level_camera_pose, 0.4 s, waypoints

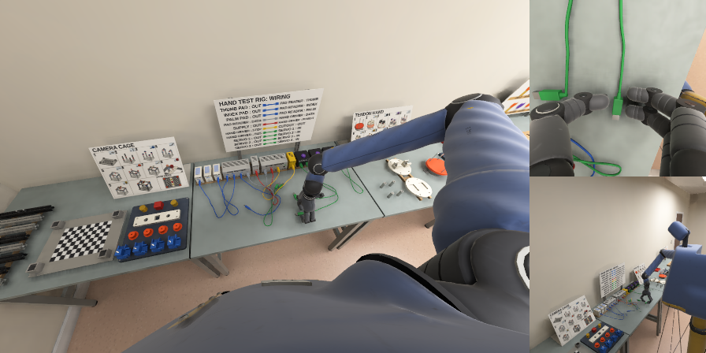R 202 877 429, 0 100 0, 26 0 -97, 25, tips 0 -24 159, 15 23 160, -15 23 160. Base. Head -12 52. Camera 886, 0 79 61, 100 0 0
R551719357500600500526500403025t500500500i500500500m500500500 B500500500 E500500

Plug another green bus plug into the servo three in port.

R550719357500600500526500403018t500506500i500496500m500496500
